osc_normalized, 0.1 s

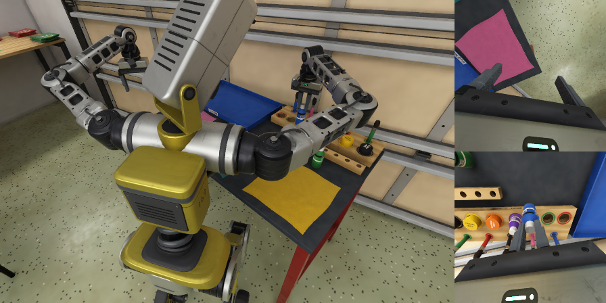R 540 -302 160, 8 -3 -100, 30 96 0, 19. L 426 385 222, 0 0 -100, -36 93 0, 110. Base. Camera -349 -238 648, 72 22 -66, 27 -96 -3

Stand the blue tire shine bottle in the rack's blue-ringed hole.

[0.077, -0.026, -0.026, -0.009, 0.007, 0.026, 0.76, 0.000, 0.000, 0.000, 0.000, 0.000, 0.000, -1.00, 0.000, 0.000, 0.000]
